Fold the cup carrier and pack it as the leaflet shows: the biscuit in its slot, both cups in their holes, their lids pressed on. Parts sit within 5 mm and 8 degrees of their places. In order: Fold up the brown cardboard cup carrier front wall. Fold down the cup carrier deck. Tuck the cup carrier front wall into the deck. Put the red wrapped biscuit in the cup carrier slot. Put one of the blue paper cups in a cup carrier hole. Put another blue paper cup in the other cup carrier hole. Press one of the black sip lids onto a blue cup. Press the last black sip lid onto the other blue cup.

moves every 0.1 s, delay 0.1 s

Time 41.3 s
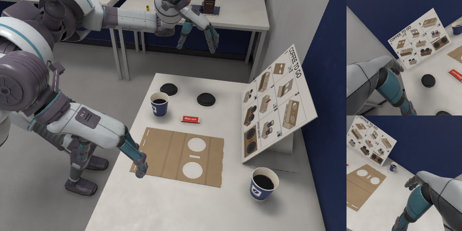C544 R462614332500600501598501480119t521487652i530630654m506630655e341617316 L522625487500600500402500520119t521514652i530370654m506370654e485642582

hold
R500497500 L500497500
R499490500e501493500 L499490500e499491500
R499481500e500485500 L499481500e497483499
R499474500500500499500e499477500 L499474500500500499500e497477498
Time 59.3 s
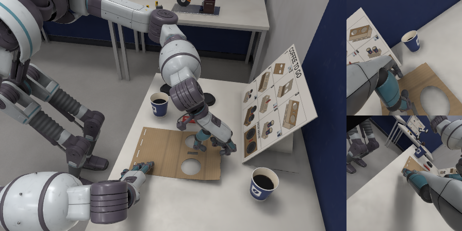C544 R471683342514599497518501598035t572628592i538677619m508690626e354644329 L531670384494600501402494518026t524472633i524406637m508446593e487610502

L479469501e504485506
L479469504i499498501e505485507
Rm497490510 L476470504i499495502e504486507
L476473504e503487506
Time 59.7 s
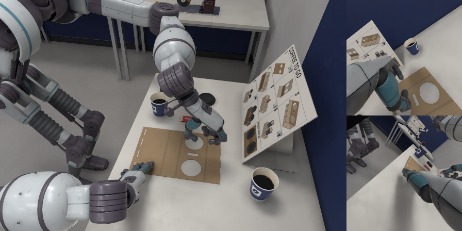C544 R471683342514599496518501598035t572628592i537677619m507690626e354644329 L522657385494600500402494518021t524472633i525415634m508446593e488604504

L479478503t500501500i499497500e502489504
L493484501t500504501i499495501
Rm497490510 L510488497t496508507i498492506
Rm497490510 L531495492500500500500t495510513i497492511
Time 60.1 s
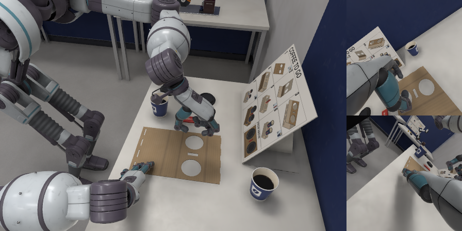C544 R471683342514599496518501598035t572628592i537677619m507689626e354644330 L516649386494600501402494519027t524475634i524409636m508446593e489599506

L544501487500500498500t498510516i497490516e496495485
L552506483499500497500t501509513i499494512e494496479
L554508481499500496500t503509507i500491507e491498475
L554510480498500494500t502509502i500489502e489501471
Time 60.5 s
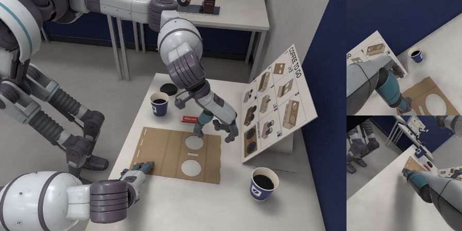C544 R471683342514599496518501598035t572628592i537677619m507689626e354644329 L534649381496600501402496519046t521488652i521397653m508446593e488597500

Rm496490510 L552511479498500492500t503512501i500487501e487502468
L546515475498500490500t502513500i500488500e483505464
Ri501500501 L537521473498500489500t499513500i500491500e480510462
L523530478498500491500t497512499i500493500e483515472
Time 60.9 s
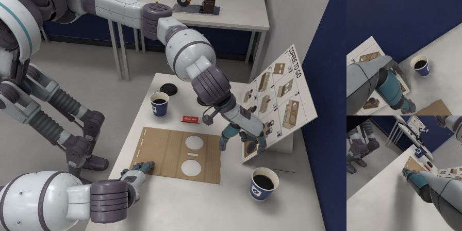C544 R471683342514599496518501598035t572628592i537677619m506689626e354644329 L554654371505600499402505519068t524502653i521381654m508446593e482598486

L512537488498500494500t497510498i500491498e489519485
L505534495e494518495
Ri500499500m497490511 L502525498e496513498
L499514498t500501500
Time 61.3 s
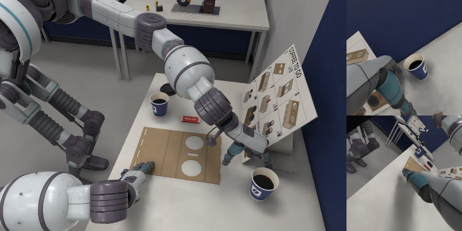C544 R471683342514599496518501598035t572628592i538678619m506690625e354644329 L559667367511599498402511518082t521513652i521375654m508446593e476604476

hold
L500502499
Ri501501498
Ri501501497m498491509
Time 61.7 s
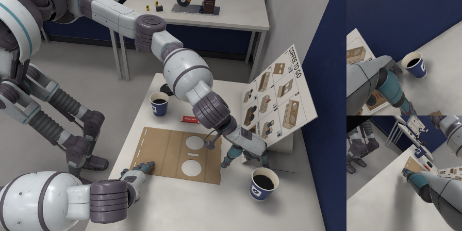C544 R471683342514599496518501598034t572628592i537676621m506689627e354644329 L558669367512599497402512518083t521514652i521375654m508446593e475606476

Ri501501497
Ri501501496
hold
Ri501502495m498492509
Ri500501498m498491509
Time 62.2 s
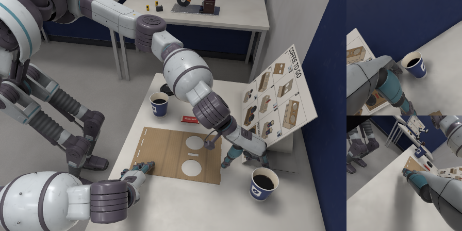C544 R471683342514599496518501598035t572628592i538677619m506689626e354644329 L558669367512599497402512518083t521514652i521375654m508446593e475606476

Ri499498503
Rm499492509
Rm499491509
Ri500500501
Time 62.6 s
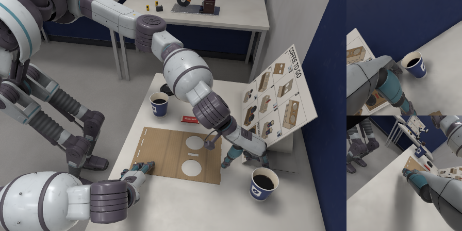C544 R471683342514599496518501598035t572628592i538677619m506690625e354644329 L558669367512599497402512518083t521514652i521375654m508446593e475606476

Ri500500501
Ri500499502
Ri500500501
Rm499491510
hold
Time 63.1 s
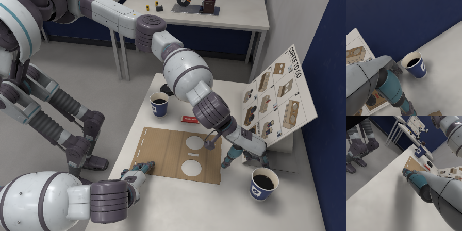C544 R471683342514599496519501598035t572628592i538677620m506690625e354644329 L559669367512599497402512518083t521514652i521375654m508446593e475606476

hold
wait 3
Ri500499500m499490510
hold
Ri500501498
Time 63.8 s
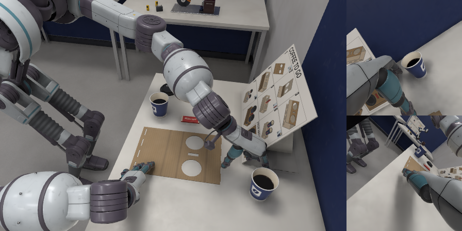C544 R471683342514599496519501598035t572628592i538677619m506690626e354644329 L558669367512599497402512518083t521514652i521375654m508446593e475606476

Ri500501499
hold
Ri500499501
hold
hold
Ri500499501
Ri500499502
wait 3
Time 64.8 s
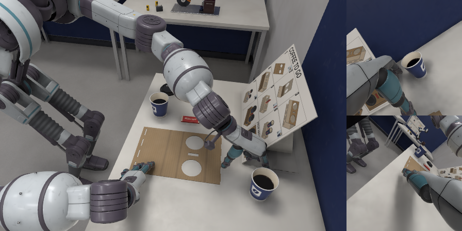C544 R471683342514599496519501598035t572628592i538677619m506690626e354644329 L558669367512599497402512518083t521514652i521375654m508446593e475606476

hold
hold
Ri500499500
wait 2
Ri500499502
Ri500500501
